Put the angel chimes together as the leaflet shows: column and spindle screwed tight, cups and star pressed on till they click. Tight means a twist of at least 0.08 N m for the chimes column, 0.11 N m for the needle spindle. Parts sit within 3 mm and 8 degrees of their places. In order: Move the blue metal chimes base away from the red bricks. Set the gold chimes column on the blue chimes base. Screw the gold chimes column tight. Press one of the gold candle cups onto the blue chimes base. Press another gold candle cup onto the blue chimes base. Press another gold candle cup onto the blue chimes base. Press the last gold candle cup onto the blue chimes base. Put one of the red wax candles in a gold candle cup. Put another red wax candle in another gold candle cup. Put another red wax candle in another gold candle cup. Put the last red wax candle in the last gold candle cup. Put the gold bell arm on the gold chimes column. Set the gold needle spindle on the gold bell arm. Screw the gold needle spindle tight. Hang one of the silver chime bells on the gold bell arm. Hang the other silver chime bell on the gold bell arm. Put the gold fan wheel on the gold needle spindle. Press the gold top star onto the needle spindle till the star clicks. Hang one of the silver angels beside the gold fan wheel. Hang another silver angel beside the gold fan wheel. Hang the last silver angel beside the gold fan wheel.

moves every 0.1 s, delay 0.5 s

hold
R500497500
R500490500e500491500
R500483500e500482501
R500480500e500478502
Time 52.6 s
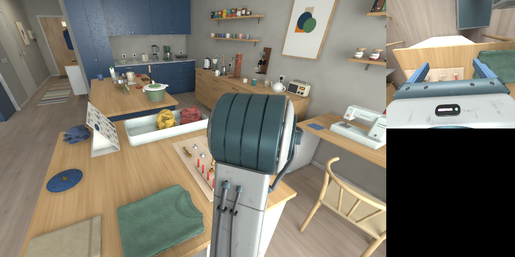C530 R556630367500600500411500454110e515531300 E472530

R500485500e500483501
R500491500e500491501
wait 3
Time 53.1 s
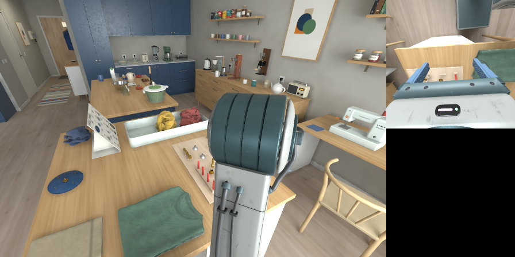C530 R556630367500600500411500454110e515532300 E472530

E510501
E532504
E562508
E594513
E623517
E645520
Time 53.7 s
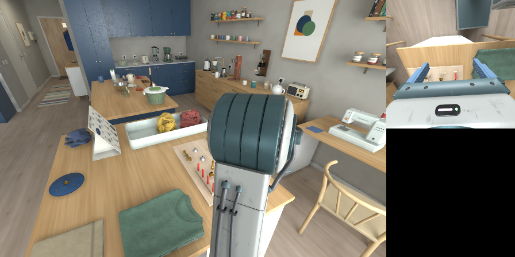C530 R556630367500600500411500454110e515531300 E472530

E660522
E666523
E664522
E652520
E632518
